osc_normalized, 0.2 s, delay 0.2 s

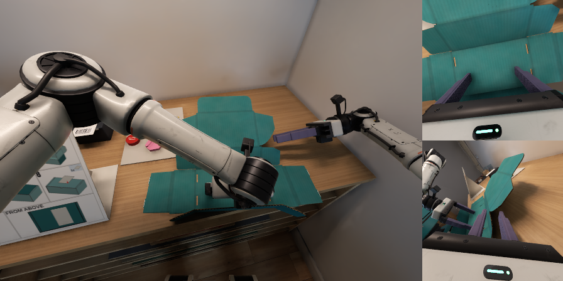R 525 -233 79, -5 96 -28, 72 -16 -67, 36. L 361 -66 18, 35 1 -94, 3 -100 0, 127. Base. Head 0 49. Camera 147 0 497, 66 0 -75, 0 -100 0

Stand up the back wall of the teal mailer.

[-0.077, 0.024, -0.076, -0.018, -0.087, 0.240, 0.44, 0.000, 0.000, 0.000, 0.000, 0.000, 0.000, -1.00, 0.000, 0.000, 0.000, 0.000, 0.000]
